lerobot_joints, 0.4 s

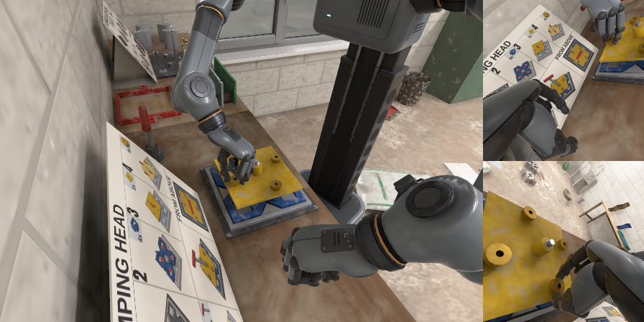R joints 83 22 -117 47 -9 49 55, 611 64 869, 23 14 -96, -50 87 1, 11, tips 16 26 123, 25 62 125, 6 45 64, -14 43 56. L joints 70 58 -101 43 -21 52 95, 686 328 915, 0 0 -100, -57 82 0, 24, tips 17 -19 124, 26 -74 125, 6 -44 75, -13 -41 66. Torso joints 694. Camera 906 402 1324, -51 -55 -66, -75 66 2
{"right_j1.pos": 82.9, "right_j2.pos": 21.9, "right_j3.pos": -117.1, "right_j4.pos": 47.5, "right_j5.pos": -8.7, "right_j6.pos": 49.5, "right_j7.pos": 55.1, "right_grip.pos": 11, "right_thumb_x.pos": 16.3, "right_thumb_y.pos": 25.9, "right_thumb_z.pos": 123.3, "right_index_x.pos": 24.8, "right_index_y.pos": 62.0, "right_index_z.pos": 125.1, "right_middle_x.pos": 5.6, "right_middle_y.pos": 44.8, "right_middle_z.pos": 63.6, "right_ring_x.pos": -13.6, "right_ring_y.pos": 43.3, "right_ring_z.pos": 56.5, "left_j1.pos": 69.7, "left_j2.pos": 57.7, "left_j3.pos": -100.6, "left_j4.pos": 43.0, "left_j5.pos": -21.5, "left_j6.pos": 52.1, "left_j7.pos": 94.7, "left_grip.pos": 25, "left_thumb_x.pos": 16.7, "left_thumb_y.pos": -18.6, "left_thumb_z.pos": 123.6, "left_index_x.pos": 26.0, "left_index_y.pos": -73.7, "left_index_z.pos": 124.6, "left_middle_x.pos": 5.6, "left_middle_y.pos": -43.7, "left_middle_z.pos": 74.7, "left_ring_x.pos": -13.1, "left_ring_y.pos": -40.5, "left_ring_z.pos": 66.3, "t1.pos": 694.2}

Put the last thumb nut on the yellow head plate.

{"right_j1.pos": 87.0, "right_j2.pos": 29.0, "right_j3.pos": -119.5, "right_j4.pos": 67.1, "right_j5.pos": -9.2, "right_j6.pos": 19.9, "right_j7.pos": 78.2, "right_grip.pos": 0, "right_thumb_x.pos": 20.3, "right_thumb_y.pos": 44.9, "right_thumb_z.pos": 118.3, "right_index_x.pos": 22.8, "right_index_y.pos": 44.0, "right_index_z.pos": 118.1, "right_middle_x.pos": 5.6, "right_middle_y.pos": 44.8, "right_middle_z.pos": 63.6, "right_ring_x.pos": -13.5, "right_ring_y.pos": 43.3, "right_ring_z.pos": 56.5, "left_j1.pos": 69.6, "left_j2.pos": 57.3, "left_j3.pos": -100.6, "left_j4.pos": 42.3, "left_j5.pos": -21.3, "left_j6.pos": 52.4, "left_j7.pos": 94.6, "left_grip.pos": 25, "left_thumb_x.pos": 16.6, "left_thumb_y.pos": -18.8, "left_thumb_z.pos": 123.6, "left_index_x.pos": 25.7, "left_index_y.pos": -73.6, "left_index_z.pos": 124.6, "left_middle_x.pos": 5.6, "left_middle_y.pos": -43.7, "left_middle_z.pos": 74.8, "left_ring_x.pos": -13.3, "left_ring_y.pos": -40.5, "left_ring_z.pos": 66.4, "t1.pos": 694.1}
